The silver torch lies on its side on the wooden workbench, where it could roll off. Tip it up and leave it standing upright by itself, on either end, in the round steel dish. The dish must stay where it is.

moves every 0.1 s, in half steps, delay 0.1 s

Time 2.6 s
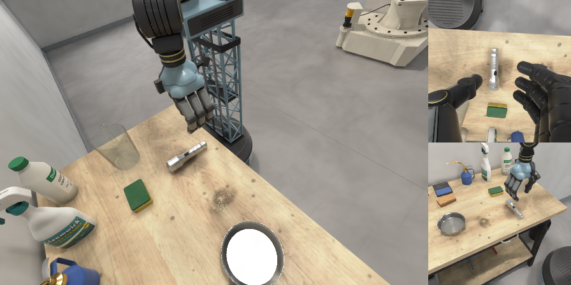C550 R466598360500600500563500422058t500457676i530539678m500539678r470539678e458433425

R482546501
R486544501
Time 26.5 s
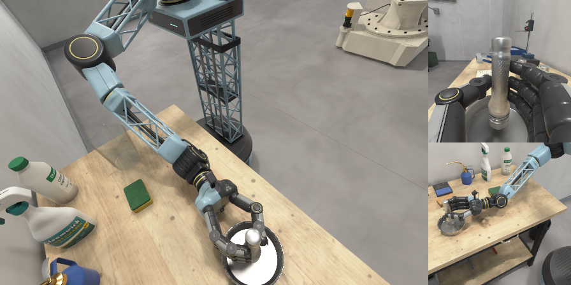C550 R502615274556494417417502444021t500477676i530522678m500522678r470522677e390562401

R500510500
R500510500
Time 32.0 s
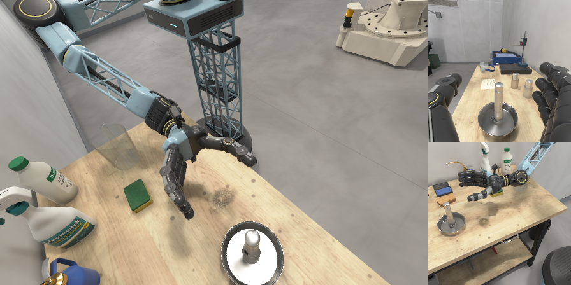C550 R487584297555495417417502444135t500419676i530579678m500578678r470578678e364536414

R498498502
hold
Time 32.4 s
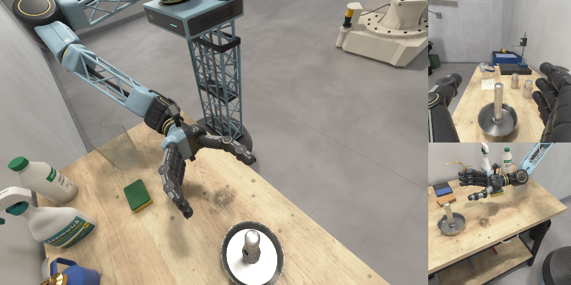C550 R486584297556495417417502444135t500419676i530579678m500578678r470578678e363536415

hold
hold
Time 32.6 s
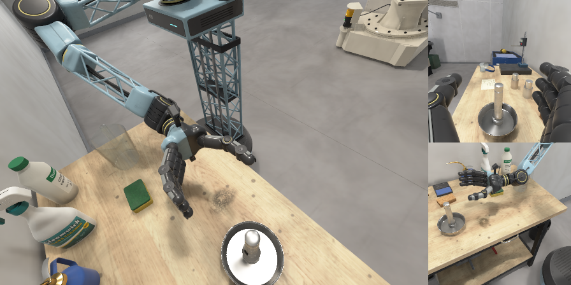C550 R486584297556495417417502444135t500419676i530579678m500578678r470578678e363536415

hold
hold
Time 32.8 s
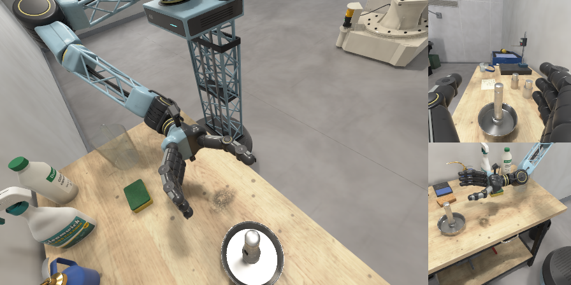C550 R486584297556495417417502444135t500419676i530579678m500578678r470578678e363536415

hold
hold
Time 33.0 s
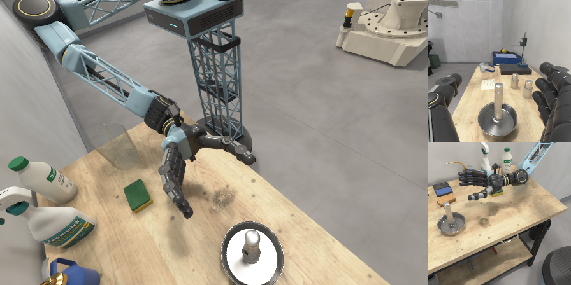C550 R486584297556495417417502444135t500419676i530579678m500578678r470578678e363536415

done
